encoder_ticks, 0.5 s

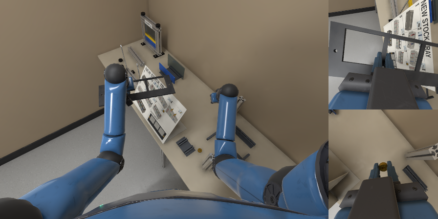R joints 16 15 96 0 -84 -13, 599 -366 198, 44 -12 -89, -7 -99 10, 24. L joints -13 25 109 -8 -110 16, 602 130 338, 43 5 -90, 14 -99 1, 12. Torso joints 845. Base. Camera 98 -8 909, 55 -6 -83, -10 -99 0
2232,2220,3135,2050,1097,1897,24,1904,2330,3291,1952,799,2230,12,845,0,0,2048

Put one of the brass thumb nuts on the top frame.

2223,2222,3133,2042,1095,1904,0,1916,2331,3287,1965,802,2228,0,845,-41,-12,1927
